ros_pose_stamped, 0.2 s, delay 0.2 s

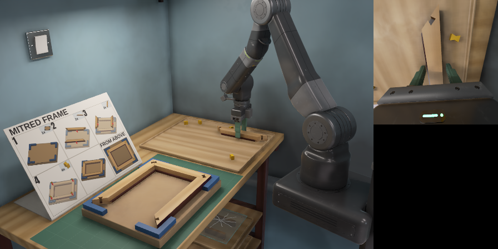R 511 -143 847, 0 0 -100, 24 -97 0, 52. Base. Camera -390 1015 1470, 68 -63 -37, -69 -72 -3
pose: {position: {x: 0.5113, y: -0.1431, z: 0.8468}, orientation: {x: -0.993, y: -0.121, z: 0.001, w: 0.001}}
gripper: {position: 0.0521}
base: {forward: 0.0000, left: 0.0000, turn_left: 0.000}

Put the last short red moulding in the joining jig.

pose: {position: {x: 0.5109, y: -0.1426, z: 0.8475}, orientation: {x: -0.993, y: -0.121, z: 0.000, w: 0.000}}
gripper: {position: 0.0121}
base: {forward: 0.0001, left: -0.0001, turn_left: 0.000}
